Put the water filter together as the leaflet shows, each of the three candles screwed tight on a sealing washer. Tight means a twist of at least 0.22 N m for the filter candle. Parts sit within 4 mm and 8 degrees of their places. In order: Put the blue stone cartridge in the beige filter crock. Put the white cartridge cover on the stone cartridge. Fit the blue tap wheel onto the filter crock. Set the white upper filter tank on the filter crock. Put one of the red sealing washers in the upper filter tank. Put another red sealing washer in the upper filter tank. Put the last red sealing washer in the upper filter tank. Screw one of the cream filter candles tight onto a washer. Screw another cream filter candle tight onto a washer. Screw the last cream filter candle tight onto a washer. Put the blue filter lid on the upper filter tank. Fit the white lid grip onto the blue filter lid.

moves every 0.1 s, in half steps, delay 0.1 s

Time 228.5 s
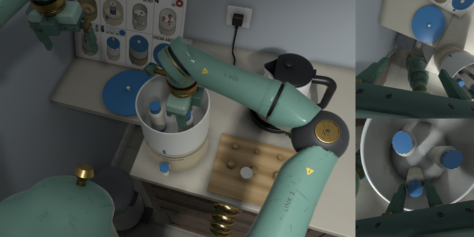C559 R495673353500600499521501598039e554622312 L426643387499600501599501487110e381610335

R500498500500390500500
R500498500500390500500
R500500500500392500500
R499500498500392500500
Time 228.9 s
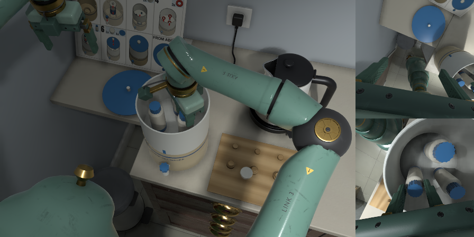C559 R494673353501600499443501582039e553619311 L426643387499600501599501487110e381610335

R501500497500392500500
R501498497500392500500
R500498500501390502500
R500498500500390500500
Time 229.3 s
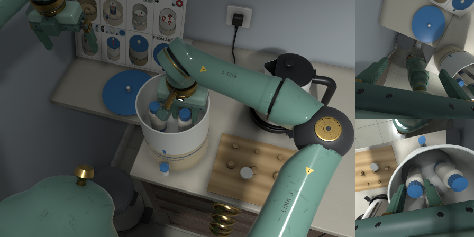C559 R494673353501600500401501515039e553616310 L426643387499600501599501487110e381610335

R500498500500392500500
R499498498500392500500
R499500498500392500500
R499500498500390500500
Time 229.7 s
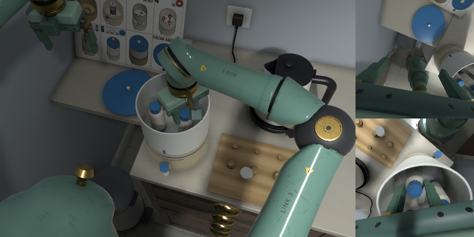C559 R494673353501600500421501439039e552614310 L426643388499600501599501487110e381610335

R499500498500390500500
R499498498500392500500
R500498500500392500500
R500498500500392500500
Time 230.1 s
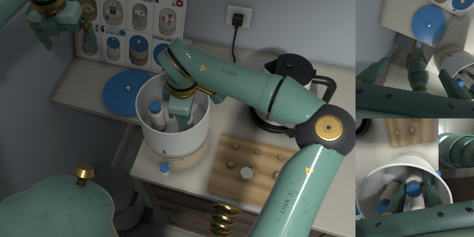C559 R494673352500600501491501400039e552613309 L426643388499600501599501487110e381610335

R500500500500392500500
R499500498500396500500
R499498498500432500500
R499498498500474500500
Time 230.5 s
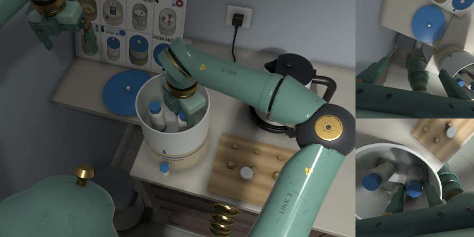C559 R494673352499600501565501424039e552612309 L426643388499600501599501487110e381610335

hold
hold
R502500499500500500461
hold
